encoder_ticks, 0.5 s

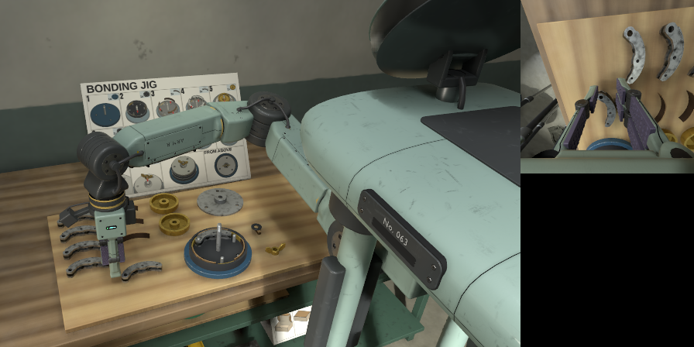R joints -3 103 -86 107 -77 90 23, 483 402 56, 0 0 -100, 100 -5 0, 29. Torso joints 611. Base. Camera -271 462 726, 77 -37 -52, -39 -92 8
2016,3217,1072,3264,1175,3074,2308,29,611,0,0,2048

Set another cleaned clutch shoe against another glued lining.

2108,3216,1090,3353,1182,3075,2283,29,611,0,0,2048
